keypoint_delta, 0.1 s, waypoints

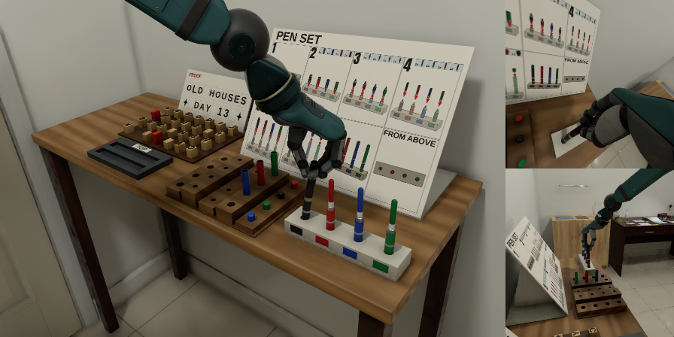R 71 332 581, -9 99 14, 99 10 -9, 0, tips 14 39 123, 25 56 126, 6 46 122. Camera 1257, -3 48 87, 100 7 0

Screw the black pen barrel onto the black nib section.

R500503494501501501501500500t503521491i496487495m500497498
